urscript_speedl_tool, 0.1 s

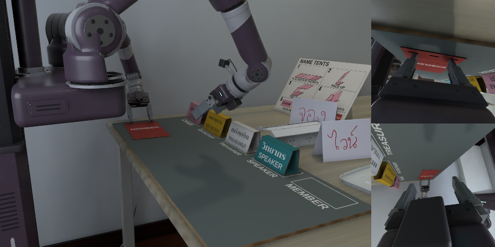R 69 242 1012, -58 65 49, -66 -2 -75, 94. L -193 370 1391, 21 76 -61, 95 0 32, 76. Base. Camera 400, 0 27 96, 100 0 0

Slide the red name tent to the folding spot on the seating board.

speedl(in_tool([0.000, 0.000, 0.000, 0.00, 0.00, 0.00]), a=5) # right
rq_move(0) # right
speedl(in_tool([-0.008, -0.007, -0.013, 0.00, 0.00, 0.00]), a=5) # left
rq_move(50) # left
set_base([0.000, 0.000, 0.00])
